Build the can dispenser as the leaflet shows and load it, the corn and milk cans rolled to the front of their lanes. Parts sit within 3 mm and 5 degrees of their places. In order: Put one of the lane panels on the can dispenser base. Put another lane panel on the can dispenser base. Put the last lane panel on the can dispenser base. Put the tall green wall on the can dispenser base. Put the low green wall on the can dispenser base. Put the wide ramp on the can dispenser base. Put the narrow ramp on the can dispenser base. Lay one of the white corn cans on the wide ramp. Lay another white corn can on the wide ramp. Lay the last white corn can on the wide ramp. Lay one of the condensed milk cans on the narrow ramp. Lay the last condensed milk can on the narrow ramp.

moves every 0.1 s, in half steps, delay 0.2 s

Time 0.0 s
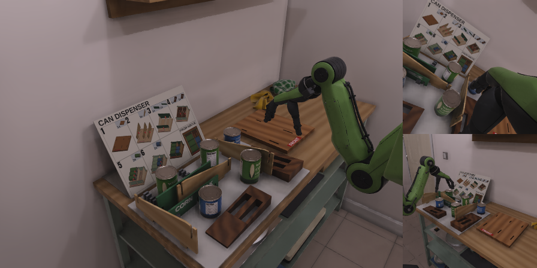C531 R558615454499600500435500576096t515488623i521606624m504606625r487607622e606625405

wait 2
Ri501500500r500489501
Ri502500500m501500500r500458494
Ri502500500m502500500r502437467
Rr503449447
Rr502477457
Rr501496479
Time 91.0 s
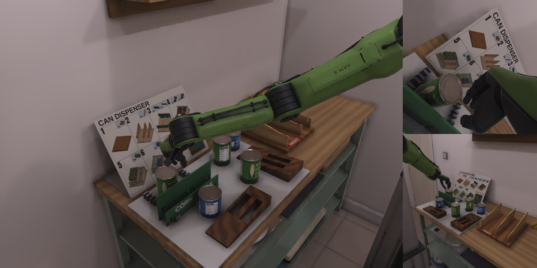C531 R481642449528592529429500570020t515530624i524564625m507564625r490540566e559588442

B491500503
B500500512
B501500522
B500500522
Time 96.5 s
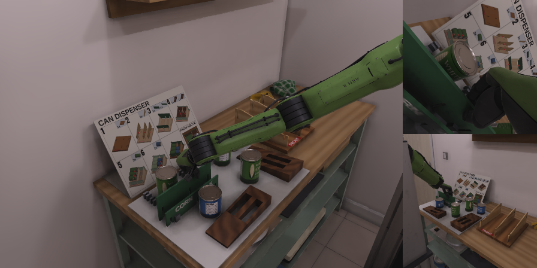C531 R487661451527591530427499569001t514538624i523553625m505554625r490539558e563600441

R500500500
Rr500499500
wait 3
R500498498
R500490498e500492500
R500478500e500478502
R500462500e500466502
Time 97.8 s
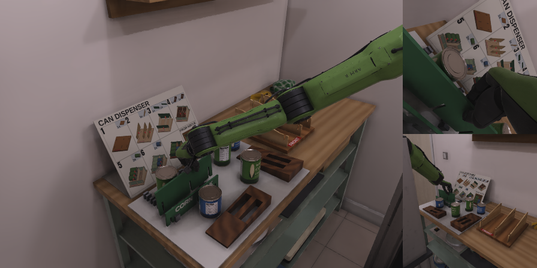C531 R487650451527591531427499569001t514538624i523553625m505553624r490538559e563591442

R500456500e500456500
R502456500e500456500
R502452498e500456500
R502452500e500456502
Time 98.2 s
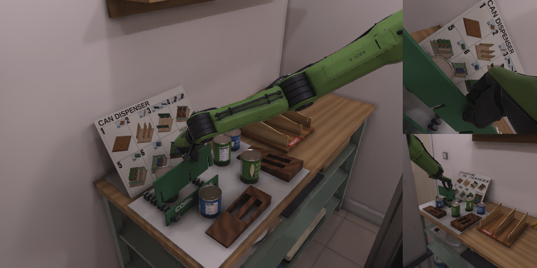C531 R487642451527591531427499569001t514538624i523553625m505553624r490538559e563583442

R500454500e500456500
R500458500e500456500
R500466500e502458498
R500480500e502474498
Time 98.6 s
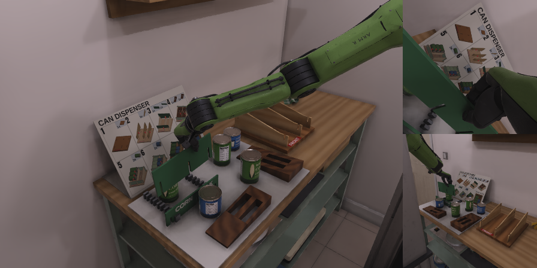C531 R487631451527591531427499569001t514538624i523553625m505553624r490538559e563571441

Re500490500
hold
R500498498
hold
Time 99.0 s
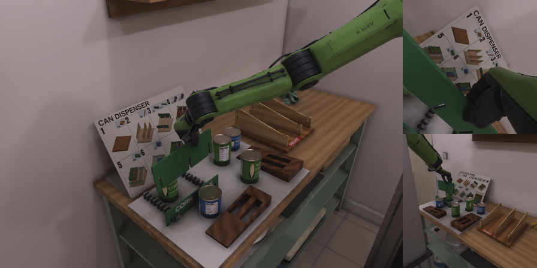C531 R487629451527591530427499569001t514538624i523553625m505553624r490538559e563568441

hold
R487496482496488501500
R471494465494476499500
R460492444492464499500
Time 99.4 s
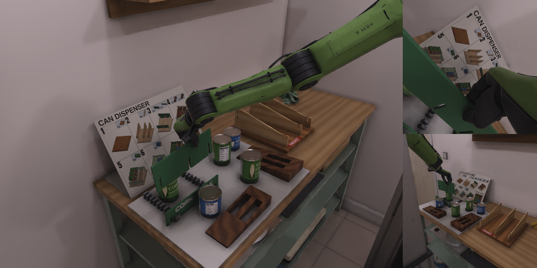C531 R486628450526592530425500566001t514538624i523553625m505553624r490538559e563568441

R451492432490456500500
R448490424490452502500
R447490422492452501500
R449488420494452503500
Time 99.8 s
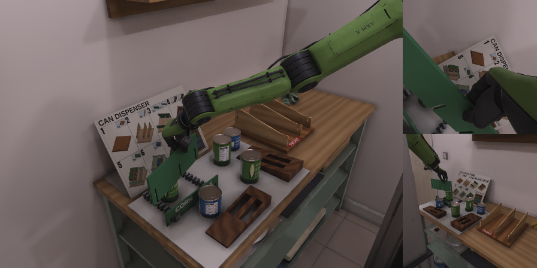C531 R476627436518593531409504541001t514538624i523553625m505553624r490538559e561567435

R451488417495452505500
R456488414497454507500
R462490413499456508500
R473492428499462508500
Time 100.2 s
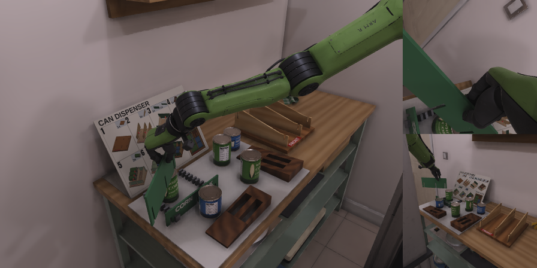C531 R465624418504594532400502507001t514538624i523553625m505553624r490538559e558565426

R482494446501472506500
R491496471501486504500
R498498488498496502500
hold
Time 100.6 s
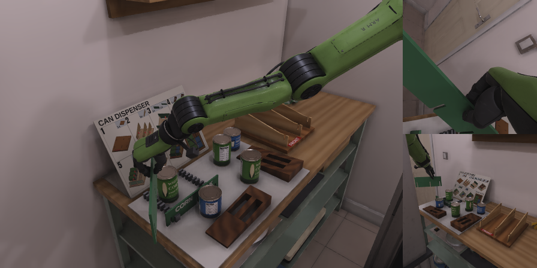C531 R460623407493594533401498486001t514538624i523553625m505553624r490538559e557565420

hold
hold
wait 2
R500498498
hold
